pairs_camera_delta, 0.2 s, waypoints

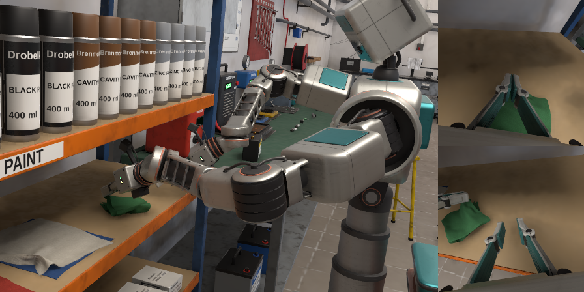R -177 102 1479, -86 50 12, 0 -23 97, 27. L -310 124 1350, -67 30 68, 68 -13 72, 1. Camera 1424, 9 -97 -23

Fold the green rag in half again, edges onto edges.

R: position x=+0 y=+0 z=+0 | L: position x=+1 y=-10 z=-5 rotation rx=+0.5 ry=-0.9 rz=+1.6 grip=-1
